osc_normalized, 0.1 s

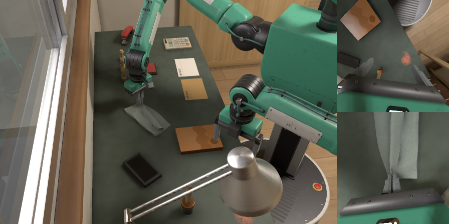R 359 -565 23, 0 0 -100, 99 -16 0, 2. L 495 -74 204, 0 0 -100, 0 100 0, 110. Camera 1124 129 934, -59 -42 -69, -59 81 1

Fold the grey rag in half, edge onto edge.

[0.000, 0.000, 0.000, 0.000, 0.000, 0.000, 0.53, 0.000, 0.000, 0.000, 0.000, 0.000, 0.000, -1.00]
